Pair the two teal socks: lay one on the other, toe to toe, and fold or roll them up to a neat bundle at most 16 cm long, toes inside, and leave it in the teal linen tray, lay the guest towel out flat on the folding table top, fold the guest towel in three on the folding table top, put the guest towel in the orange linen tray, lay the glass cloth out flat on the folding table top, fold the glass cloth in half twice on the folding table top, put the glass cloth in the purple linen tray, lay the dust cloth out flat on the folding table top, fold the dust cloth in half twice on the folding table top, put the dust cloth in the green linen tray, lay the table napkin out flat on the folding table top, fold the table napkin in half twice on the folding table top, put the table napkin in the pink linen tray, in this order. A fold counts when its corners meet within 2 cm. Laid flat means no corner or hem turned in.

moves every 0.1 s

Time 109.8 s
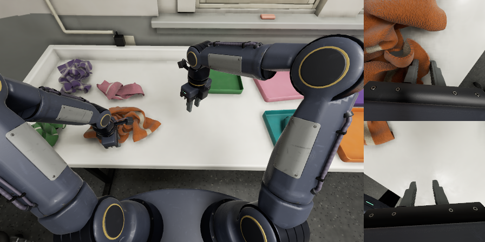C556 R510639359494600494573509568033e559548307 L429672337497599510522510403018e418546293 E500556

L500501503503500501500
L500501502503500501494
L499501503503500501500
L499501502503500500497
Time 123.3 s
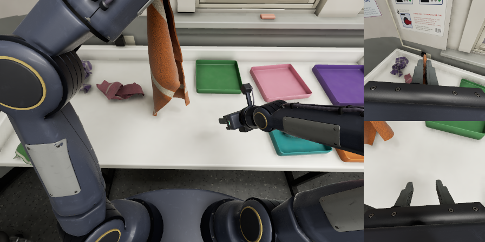C556 R542637345476581553593503538047e579536262 L484523375451537579587517546004e452540295 E500556

R501501499504502500500 L506500504502484501500
R500501499504502500500 L507500504502485501500
R500501499504502500500 L506500504502485501500
R499500499504502500500 L505500504502485501500
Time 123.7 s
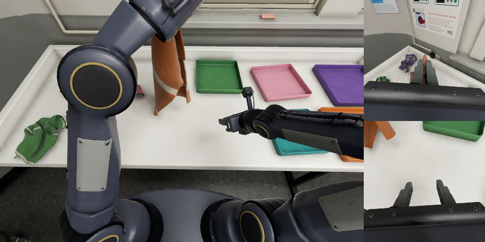C556 R542638345477578558593501535050e578535262 L487523378435535567575517564004e470546299 E500556

R499500498 L504500503502488500500
R499501498502501500500 L503501500502492500500
L499499498501496501500e529518501
L497499498e516510501
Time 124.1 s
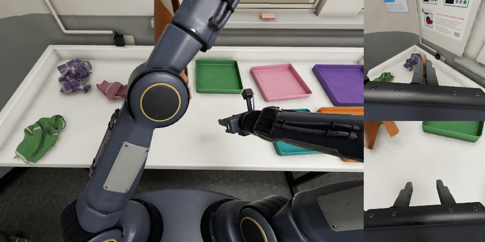C556 R542638345477577560594501535050e577535262 L488523378428534561569517571004e488555301 E500556

L498499498500499500500e506504501
Le500500501
hold
hold
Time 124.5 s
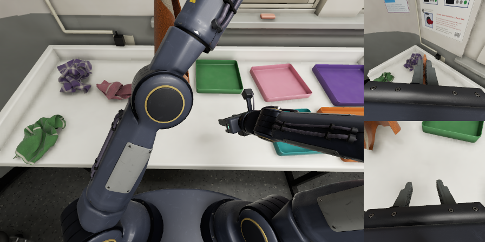C556 R542638345478577560594500535050e576535262 L488523378428533561568517571004e490556301 E500556

hold
hold
hold
hold
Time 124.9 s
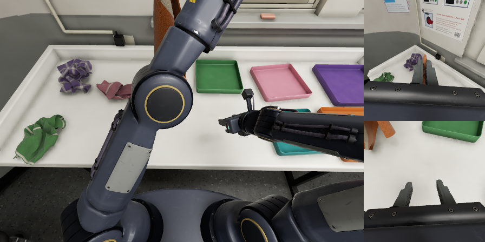C556 R542638345478577560594500535050e576535262 L488523378428533561568517571004e490556301 E500556

hold
hold
hold
L498500498
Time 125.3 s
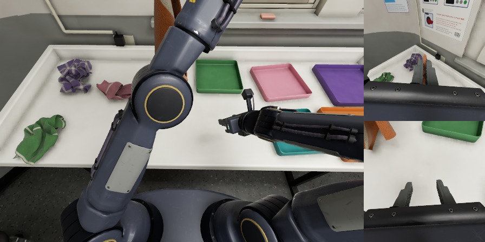C556 R542638345478577560594500534050e576535262 L488523378428533561568517571004e490556301 E500556

hold
hold
hold
hold
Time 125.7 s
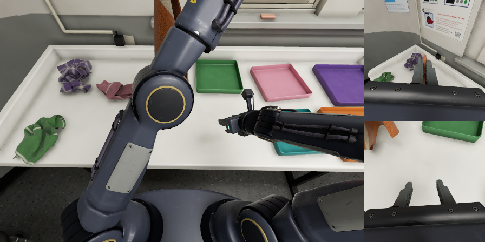C556 R542638345478577560594500534050e576535262 L488524378428534561568517571004e490556301 E500556

hold
hold
hold
hold
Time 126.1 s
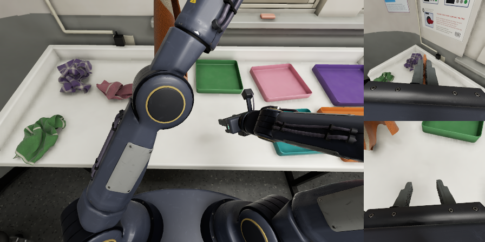C556 R542638345478577560594500534050e576535262 L488524378428534561568517571004e490556301 E500556

hold
hold
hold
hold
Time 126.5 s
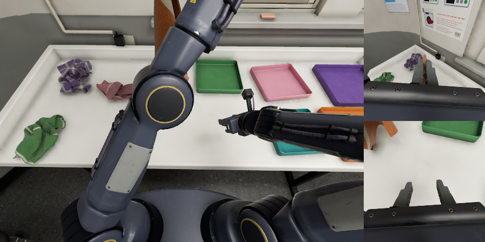C556 R542638345478577560594500534050e576535262 L488524378428534561568517571004e490556301 E500556

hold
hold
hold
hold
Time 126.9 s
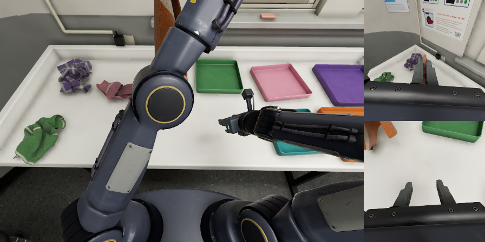C556 R542638345478577560594500534050e576535262 L488524378428534561568517571004e490556301 E500556

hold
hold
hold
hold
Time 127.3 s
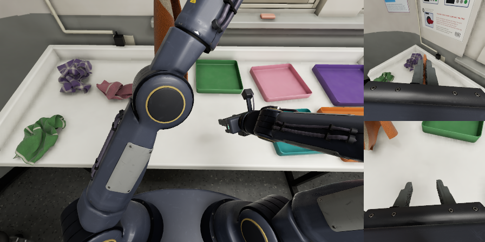C556 R542638345478577560594500534050e576535262 L488524378428534561568517571004e490556301 E500556

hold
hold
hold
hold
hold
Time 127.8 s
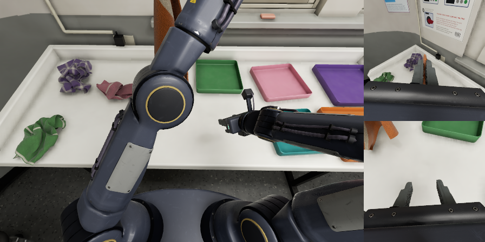C556 R542638345478577560594500534050e576535262 L488524378428534561568517571004e490556301 E500556

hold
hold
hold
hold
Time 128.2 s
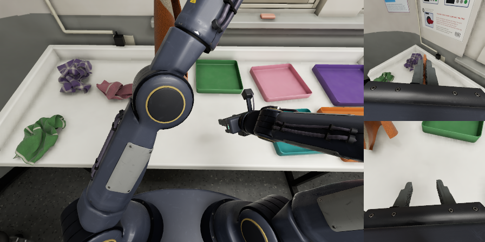C556 R542638345478577560594500534050e576535262 L488524378428534561568517571004e490556301 E500556

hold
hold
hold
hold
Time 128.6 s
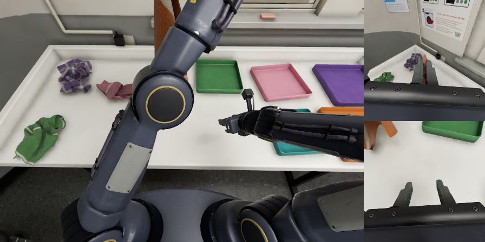C556 R542638345478577560594500534050e576535262 L488524378428534561568517571004e490556301 E500556

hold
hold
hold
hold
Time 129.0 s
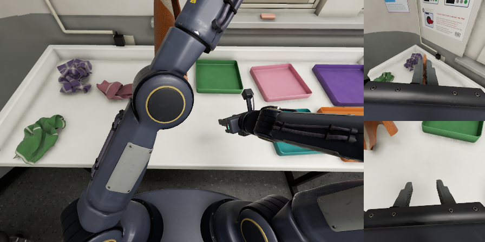C556 R542638345478577560594500534050e576535262 L488524378428534561568517571004e490556301 E500556

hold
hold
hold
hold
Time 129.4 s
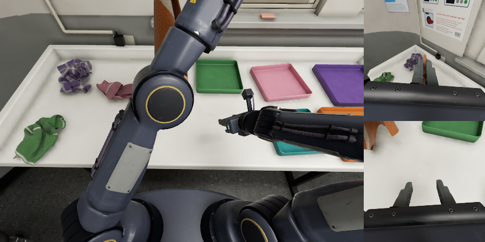C556 R542638345478577560594500534050e576535262 L488524378428534561568517571004e490556301 E500556

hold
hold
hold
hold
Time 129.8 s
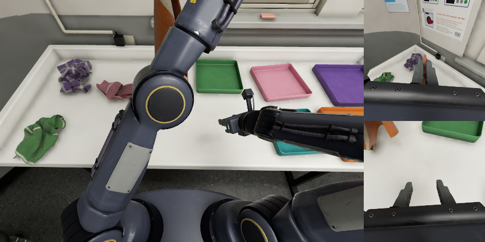C556 R542638345478577560594500534050e576535262 L488524378428534561568517571004e490556301 E500556

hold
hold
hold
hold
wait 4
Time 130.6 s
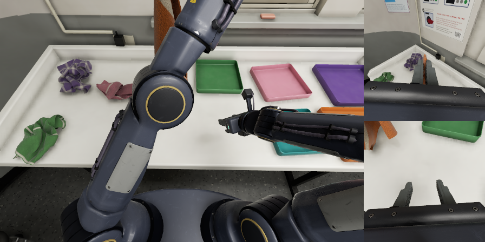C556 R542638345478577560594500534050e576535262 L488524378428534561568517571004e490556301 E500556

Re496499501
hold
Re493498500
Re493498500
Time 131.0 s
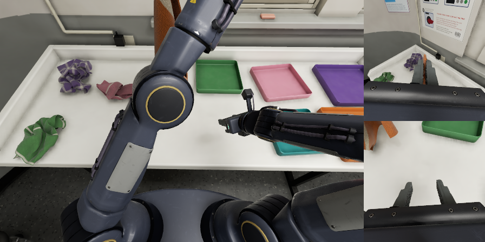C556 R542638345478577560594500534050e576535262 L488524378428534561568517571004e490556301 E500556

hold
Re494499500
hold
R494502498501499502500e485497504
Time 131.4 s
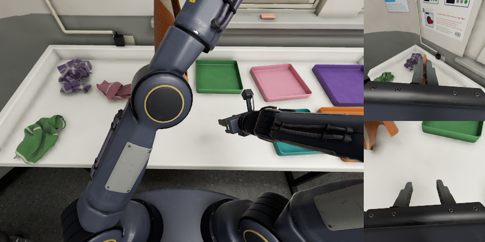C556 R542638345478577560594500535050e574534262 L488524378428534561568517571004e490556301 E500556

R491502501504498503500e469494508 Le500502500
R487498507510496503500e455493513
R486496512514496504500e451496521
R485497513515495505500e454501530
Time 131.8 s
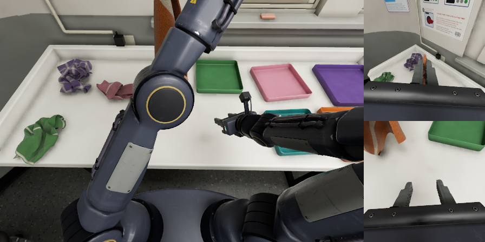C556 R537638348471569567592501539050e558532268 L488524378428534561568517571004e490557301 E500556

R484498512514494506500e459505536
R484499512514494506500e466510541
R483500513514493507500e471515545
R483502513513492507500
